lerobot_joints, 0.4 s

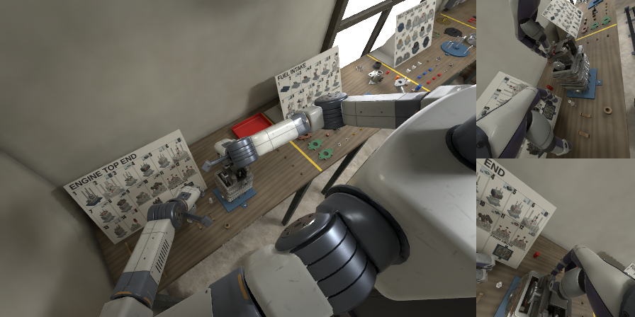R joints 53 -3 -86 87 16 -95 92, 480 132 228, 0 1 -100, 99 -13 0, 1, tips 14 35 124, 16 57 126, 7 45 63, -10 43 56, -22 42 51. L joints 19 72 -55 109 72 -29 -19, 417 296 170, 0 1 -100, -67 74 0, 81, tips 15 2 124, 24 -95 125, 6 -95 125, -10 -40 66, -22 -39 59. Torso joints 939. Base. Camera 88 344 950, 44 -31 -84, -58 -82 0
{"right_j1.pos": 53.2, "right_j2.pos": -2.7, "right_j3.pos": -85.7, "right_j4.pos": 86.8, "right_j5.pos": 16.1, "right_j6.pos": -94.7, "right_j7.pos": 92.1, "right_grip.pos": 1, "right_thumb_x.pos": 14.2, "right_thumb_y.pos": 34.8, "right_thumb_z.pos": 124.3, "right_index_x.pos": 16.0, "right_index_y.pos": 56.9, "right_index_z.pos": 125.8, "right_middle_x.pos": 6.6, "right_middle_y.pos": 44.8, "right_middle_z.pos": 63.1, "right_ring_x.pos": -9.9, "right_ring_y.pos": 43.3, "right_ring_z.pos": 55.7, "right_little_x.pos": -21.7, "right_little_y.pos": 42.2, "right_little_z.pos": 50.9, "left_j1.pos": 19.5, "left_j2.pos": 72.0, "left_j3.pos": -55.4, "left_j4.pos": 109.1, "left_j5.pos": 72.4, "left_j6.pos": -29.2, "left_j7.pos": -19.4, "left_grip.pos": 85, "left_thumb_x.pos": 15.0, "left_thumb_y.pos": 1.6, "left_thumb_z.pos": 124.4, "left_index_x.pos": 23.5, "left_index_y.pos": -94.8, "left_index_z.pos": 125.4, "left_middle_x.pos": 6.1, "left_middle_y.pos": -94.9, "left_middle_z.pos": 125.3, "left_ring_x.pos": -10.3, "left_ring_y.pos": -40.3, "left_ring_z.pos": 65.9, "left_little_x.pos": -21.5, "left_little_y.pos": -39.2, "left_little_z.pos": 59.3, "t1.pos": 938.8, "forward.pos": 0.0, "left.pos": 0.0, "turn_left.pos": 0.0}

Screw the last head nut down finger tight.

{"right_j1.pos": 54.8, "right_j2.pos": -9.5, "right_j3.pos": -86.9, "right_j4.pos": 77.9, "right_j5.pos": 19.4, "right_j6.pos": -105.2, "right_j7.pos": 109.5, "right_grip.pos": 0, "right_thumb_x.pos": 18.8, "right_thumb_y.pos": 50.8, "right_thumb_z.pos": 119.2, "right_index_x.pos": 18.5, "right_index_y.pos": 40.5, "right_index_z.pos": 119.1, "right_middle_x.pos": 6.6, "right_middle_y.pos": 44.9, "right_middle_z.pos": 63.1, "right_ring_x.pos": -10.0, "right_ring_y.pos": 42.9, "right_ring_z.pos": 55.8, "right_little_x.pos": -21.0, "right_little_y.pos": 41.4, "right_little_z.pos": 50.8, "left_j1.pos": 19.5, "left_j2.pos": 72.1, "left_j3.pos": -55.4, "left_j4.pos": 109.1, "left_j5.pos": 72.5, "left_j6.pos": -29.2, "left_j7.pos": -19.5, "left_grip.pos": 85, "left_thumb_x.pos": 15.1, "left_thumb_y.pos": 1.9, "left_thumb_z.pos": 124.7, "left_index_x.pos": 23.5, "left_index_y.pos": -94.9, "left_index_z.pos": 125.4, "left_middle_x.pos": 6.1, "left_middle_y.pos": -94.7, "left_middle_z.pos": 125.3, "left_ring_x.pos": -10.4, "left_ring_y.pos": -40.3, "left_ring_z.pos": 65.4, "left_little_x.pos": -20.7, "left_little_y.pos": -38.6, "left_little_z.pos": 59.5, "t1.pos": 938.4, "forward.pos": 0.0, "left.pos": 0.0, "turn_left.pos": 0.0}
